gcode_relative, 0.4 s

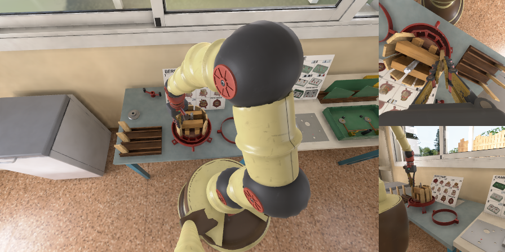R 437 62 976, 0 1 -100, -20 98 1, 10. Base. Camera 35 168 1706, 44 -18 -88, -38 -93 0

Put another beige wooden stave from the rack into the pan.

G91 G1 X0.5 Y0.2 Z-0.7 A0.0 B-0.4 C0.0 S24.3
